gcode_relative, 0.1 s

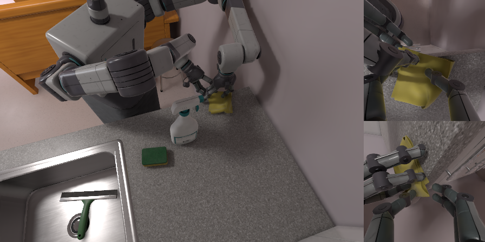R 536 101 916, 82 -4 -58, -58 2 -82, 31, tips 0 -25 145, 12 23 146, -12 23 146. L 589 89 931, 5 4 -100, 80 60 7, 63, tips 0 9 145, 12 -55 147, -12 -88 140. Camera 664 -423 1602, -23 41 -88, 88 47 -1

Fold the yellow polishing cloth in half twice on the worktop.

T1 G91 G1 X0.4 Y0.0 Z0.3 A0.0 B0.0 C0.0 S20.5
T2 G91 G1 X0.0 Y0.0 Z0.0 A0.0 B0.0 C0.0 S62.9
